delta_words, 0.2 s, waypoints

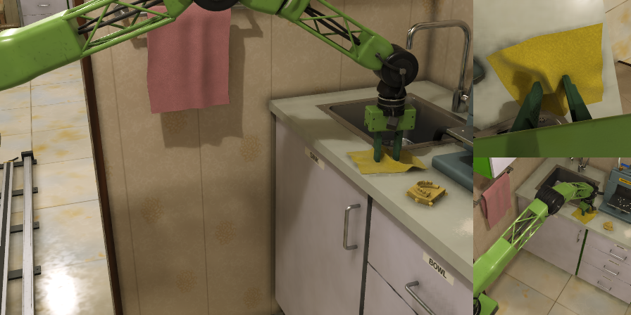R 358 608 1336, 0 100 0, -100 0 -9, 37. Base. Camera 1490, -1 41 91, 100 2 0

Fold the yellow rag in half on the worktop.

R down 6 tipaway 0 close 8 B500500500
